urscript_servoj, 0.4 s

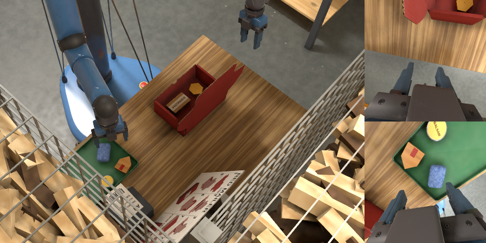R joints 22 6 99 0 -105 9, 441 -360 875, 0 0 -100, -51 -86 0, 88. L joints 9 17 100 13 -106 -97, 559 242 970, 20 -18 -96, -98 2 -21, 50. Torso joints 747. Base. Camera 1129 -846 2503, -30 38 -87, 74 67 4
servoj([0.3829, 0.0972, 1.7325, 0.0015, -1.8298, 0.1527]) # right
rq_move(17) # right
servoj([0.1530, 0.2910, 1.7509, 0.2210, -1.8577, -1.6859]) # left
rq_move(120) # left
set_torso([0.747])
set_base([0.000, 0.000, 0.0000])

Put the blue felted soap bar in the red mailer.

servoj([0.4640, 0.0965, 1.7214, -0.0010, -1.8107, 0.3479]) # right
set_base([0.000, 0.000, -0.0001])
